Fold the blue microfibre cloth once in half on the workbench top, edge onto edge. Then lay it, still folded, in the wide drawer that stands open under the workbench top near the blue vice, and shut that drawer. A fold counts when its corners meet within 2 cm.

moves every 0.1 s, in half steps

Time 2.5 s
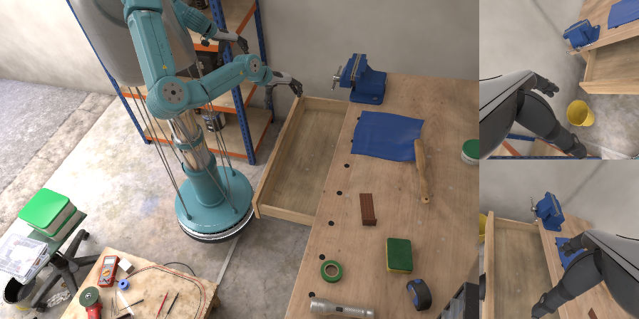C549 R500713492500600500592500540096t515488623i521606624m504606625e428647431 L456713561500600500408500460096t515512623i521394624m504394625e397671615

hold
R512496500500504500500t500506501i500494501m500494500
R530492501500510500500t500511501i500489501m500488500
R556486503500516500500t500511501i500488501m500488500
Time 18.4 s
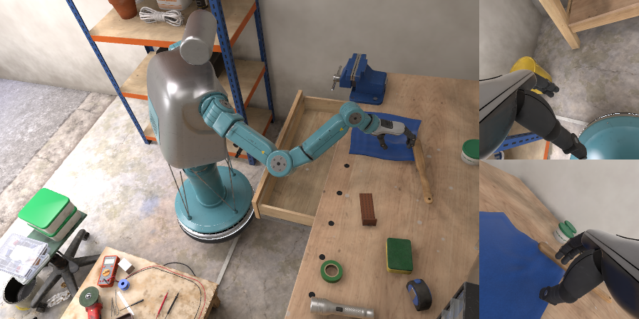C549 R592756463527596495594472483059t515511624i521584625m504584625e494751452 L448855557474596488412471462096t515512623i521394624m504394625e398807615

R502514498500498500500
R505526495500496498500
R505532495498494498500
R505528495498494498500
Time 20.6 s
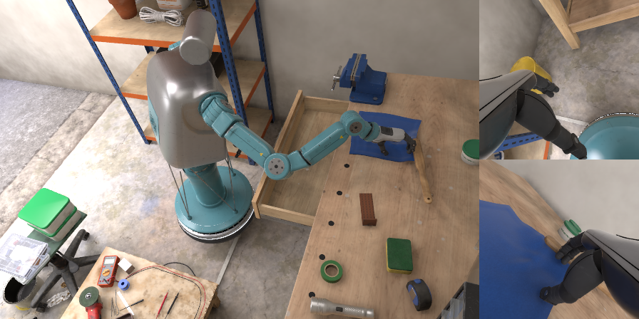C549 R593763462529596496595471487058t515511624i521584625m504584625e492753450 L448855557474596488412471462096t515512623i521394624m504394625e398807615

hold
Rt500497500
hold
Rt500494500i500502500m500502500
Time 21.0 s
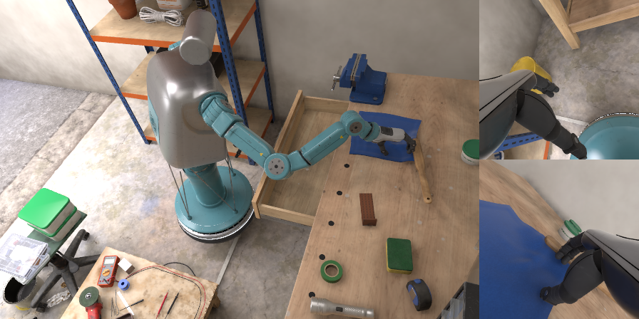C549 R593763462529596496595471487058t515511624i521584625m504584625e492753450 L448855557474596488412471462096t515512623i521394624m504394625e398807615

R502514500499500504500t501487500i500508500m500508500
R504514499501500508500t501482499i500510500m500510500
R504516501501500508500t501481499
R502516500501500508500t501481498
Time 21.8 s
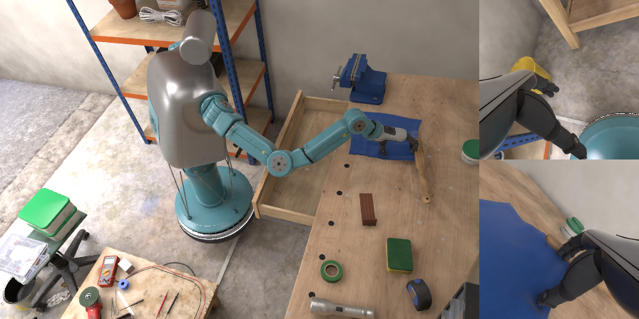C549 R593763462524597497596476486074t515503625i521592626m504591625e494752452 L448855557474596488412471462096t515512623i521394624m504394625e398807615

Rt501482496i500503500m500507500
Rt502481496
Rt502481496m499508501
Rt502481496
Rt502480495m499509500
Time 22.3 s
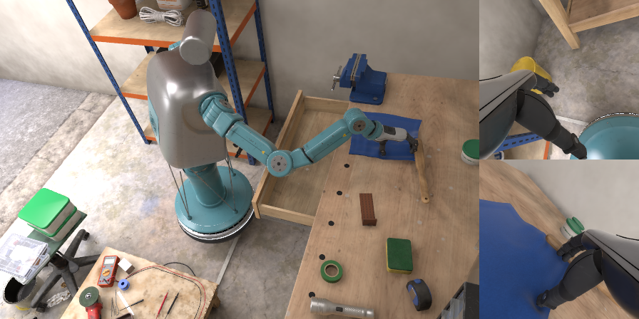C549 R593762462524597497596476487076t514502625i521593626m504591626e494752452 L448855557474596488412471462096t515512623i521394624m504394625e398807615

R500520500t502475493i500508499m499515499
R500522500499500504500t503471491i500510499m499520498
R500524500501500506500t503472492i500511498m499521498
R502524500501500506500t504472492i500511498m499520498
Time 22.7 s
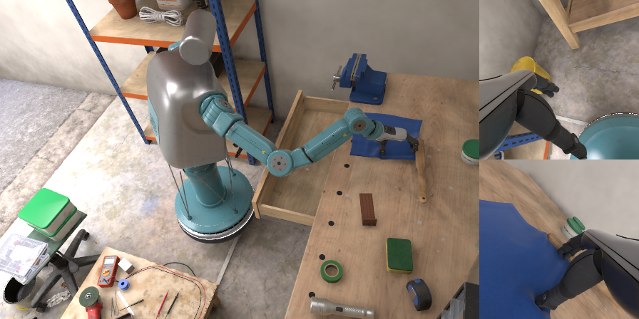C549 R593763462523597497596477487081t514502626i521599626m504596626e495752453 L448855557474596488412471462096t515512623i521394624m504394625e398807615

R502526498t504471491i500511497m499521497
R502526498499500504500t504471490m499520496
Rt505470490m499520496
Rm499520495
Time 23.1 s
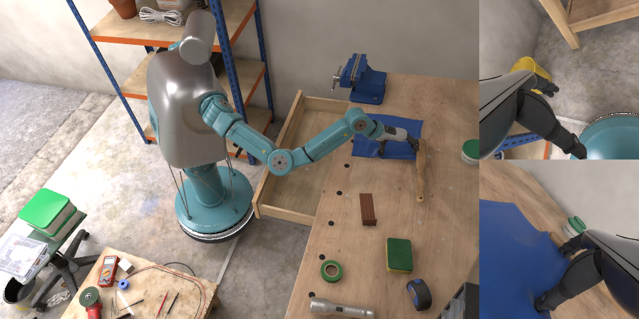C549 R593763462521598497597478487089t515498625i521603625m504600626e495752453 L448855558474596488412471462096t515512623i521394624m504394625e398807615

hold
Rt505472490i500505498m498519496
R502526498i500504498
Rt505471489i500503499
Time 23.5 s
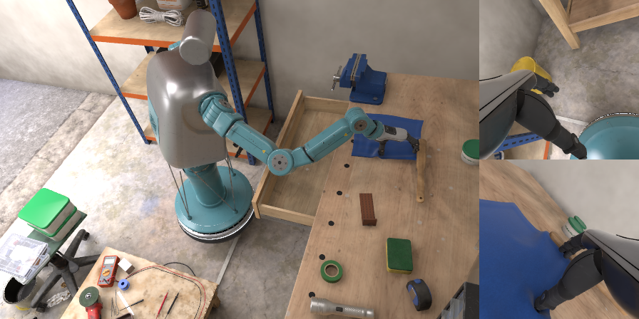C549 R593763462521598497597479487091t515498625i521605624m504601625e495752453 L448855558474596488412471462096t515512623i521394624m504394625e398807615

hold
Rt504471489i500500501m499518496
Ri500499500
Ri500498501
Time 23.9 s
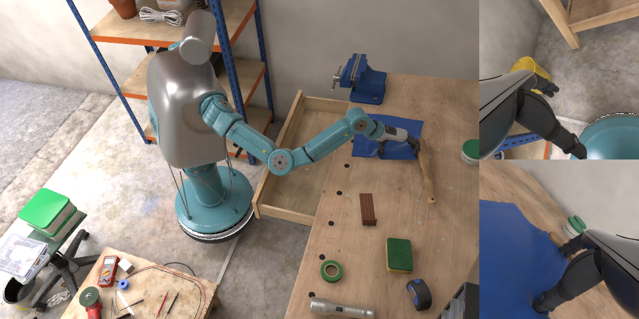C549 R593763462521598497597479487096t517492624i521602625m503605625e495752453 L448855557474596488412471462096t515512623i521394624m504394625e398807615

Rm500515496
Rm500511496
Rt501489494m501492501
Rt500495497m501485503
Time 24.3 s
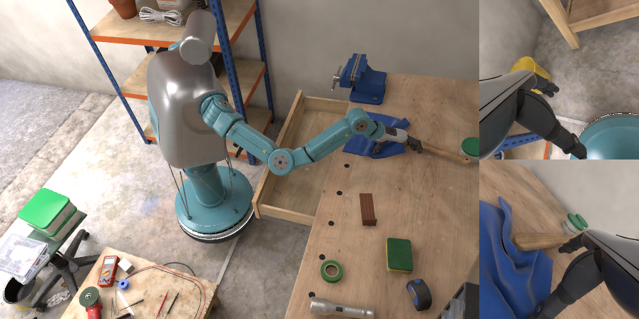C549 R593764462519598497597480487096t518474617i521602625m503616622e496752454 L448855557474596488412471462096t515512623i521394624m504394625e398807615

Rt499501500i500499500m501487503
Rt499507504m500493502
Rt498512506m500497501
Rt498515506
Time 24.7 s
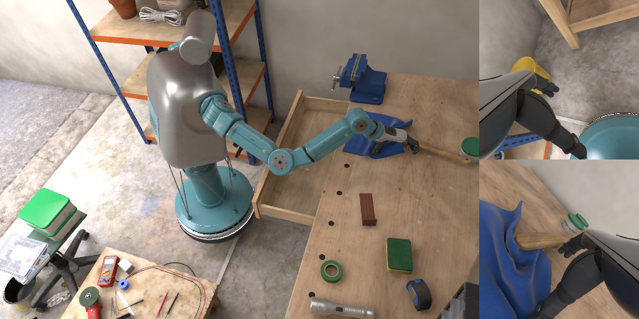C549 R593764462519598497597481487096t518475618i521601625m504602625e496752454 L448855557474596488412472462096t515512623i521394624m504394625e398807615

Rt498518507
Rt498520507
Rt498521507
Rt498522506
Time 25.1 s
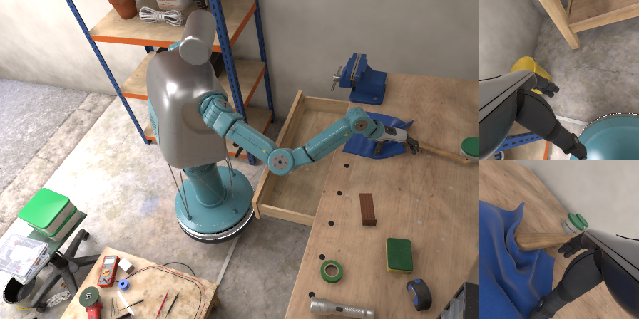C549 R592764462519598498597481487096t516484622i521601625m504602625e496752454 L448855558474596488412472462096t515512623i521394624m504394625e398807615

Rt498522506
Rt499521505
Rt500519504
hold
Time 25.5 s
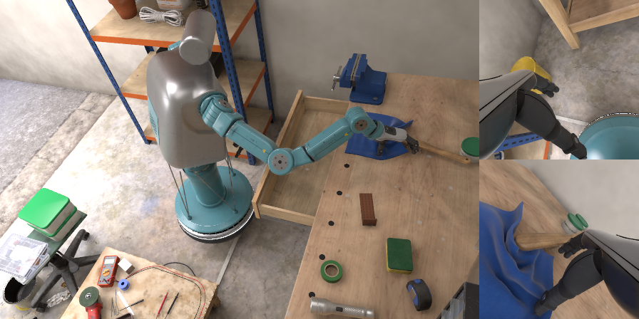C549 R592763462519598497597481487094t514494625i521601625m504602625e496752454 L448855558474596488412472462096t515512623i521394624m504394625e398807615

hold
Rt502513502
Rt502511502
hold
Rt503509502
R504504499500500500500t502507501i500498500m500499500
R504496499498498498500t502506500i500492500m500493500
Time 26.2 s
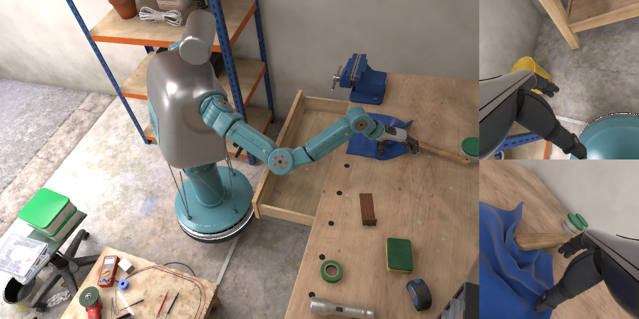C549 R592763462517598497598483487089t514498626i521601625m504602625e496751454 L448855557474596488412471462096t515512623i521394624m504394625e398807615

R508486501495494491500t501507499i500488500m500488500
R508466503493486491500t500505499i501489500m500488500
R511452508491478493500t500507499i501489500m500488500
R513460510487470494500t500509500i500496500m500489500
